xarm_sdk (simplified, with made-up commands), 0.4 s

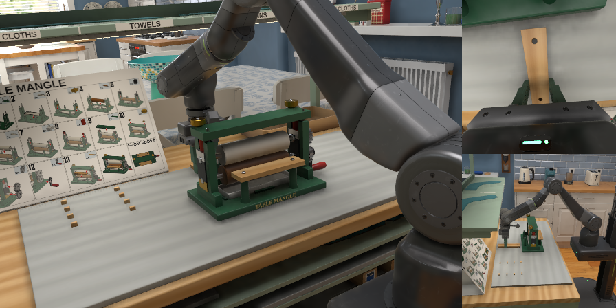R 697 58 809, 0 -1 -100, 2 100 -1, 39. Base. Camera -240 480 1184, 84 -44 -32, -49 -87 -7
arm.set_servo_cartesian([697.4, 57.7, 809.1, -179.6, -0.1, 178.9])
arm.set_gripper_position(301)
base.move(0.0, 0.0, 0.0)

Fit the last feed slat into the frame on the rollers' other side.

arm.set_servo_cartesian([695.8, 59.1, 823.9, -179.5, -0.1, 179.9])
arm.set_gripper_position(256)
base.move(0.0, -0.1, 0.0)
